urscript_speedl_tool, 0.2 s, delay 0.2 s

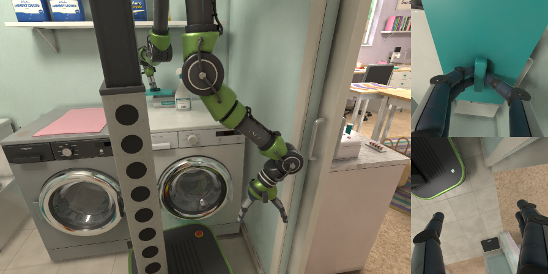R 180 551 564, 8 100 0, 100 -8 -2, 126, tips 0 -75 146, 12 74 147, -12 74 147. L -345 298 1479, 20 98 -2, -15 5 99, 12, tips 0 15 144, 12 -14 146, -12 -14 146. Base. Camera 1282, -1 41 91, 100 2 0

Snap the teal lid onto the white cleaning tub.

speedl(in_tool([0.000, 0.000, 0.000, 0.00, 0.00, 0.00]), a=5) # right
rq_move(0) # right
set_thumb([0.000, 0.000, 0.000]) # right
set_index([0.000, 0.000, 0.000]) # right
set_middle([0.000, 0.000, 0.000]) # right
speedl(in_tool([-0.112, 0.040, 0.029, 0.00, 0.00, 0.00]), a=5) # left
rq_move(255) # left
set_thumb([0.000, 0.000, 0.000]) # left
set_index([0.000, 0.000, 0.000]) # left
set_middle([0.000, 0.000, 0.000]) # left
set_base([0.000, 0.000, 0.00])
